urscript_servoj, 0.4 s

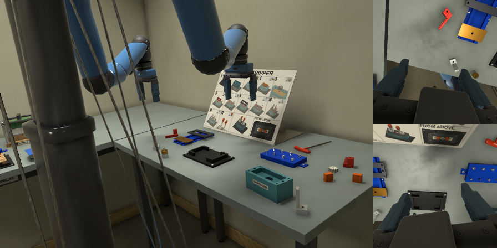R joints -21 26 79 0 -105 17, 554 -31 998, 0 0 -100, 7 -100 0, 94. L joints 21 4 110 1 -113 -26, 428 348 997, 2 -1 -100, -8 -100 1, 94. Torso joints 823. Base. Camera -410 -699 1238, 68 68 -27, 68 -72 -10
servoj([-0.3729, 0.4518, 1.3778, -0.0007, -1.8301, 0.3006]) # right
rq_move(0) # right
servoj([0.3724, 0.0687, 1.9135, 0.0141, -1.9666, -0.4451]) # left
rq_move(0) # left
set_torso([0.823])
set_base([0.000, 0.000, 0.0000])

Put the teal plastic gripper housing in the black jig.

servoj([-0.3793, 0.3000, 1.5742, -0.0006, -1.8740, 0.0847]) # right
servoj([0.3169, -0.0617, 2.0019, 0.0640, -1.8780, -0.6300]) # left
set_base([0.000, 0.000, 0.0006])
